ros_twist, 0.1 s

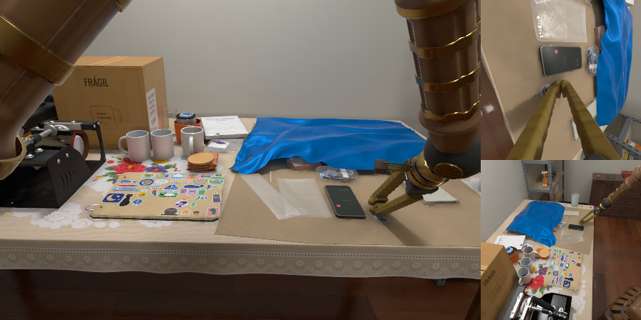R 991 -44 25, 46 47 -75, 53 54 66, 0. Camera 244 -287 462, 64 65 -41, 72 -70 1

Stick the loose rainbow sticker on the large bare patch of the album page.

twist: {linear: {x: -0.010, y: -0.010, z: 0.000}, angular: {x: 0.00, y: 0.00, z: 0.00}}
gripper: {position: 0.000}
